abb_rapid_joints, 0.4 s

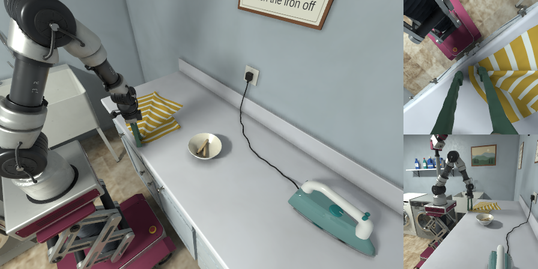R joints 10 28 22 135 -32 22 -115, 392 49 26, -1 -2 -100, 44 90 -2, 40. Torso joints 250. Camera 237 -630 707, 44 54 -71, 78 -63 0
MoveAbsJ [10.4,28.1,22.4,134.7,-31.8,21.9,-114.6], vmax, fine, tool0;
g_MoveTo 39.8;
Set_torso [250.2];

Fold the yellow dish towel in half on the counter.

MoveAbsJ [13.3,25.5,25.9,134.2,-29.0,25.3,-117.1], vmax, fine, tool0;
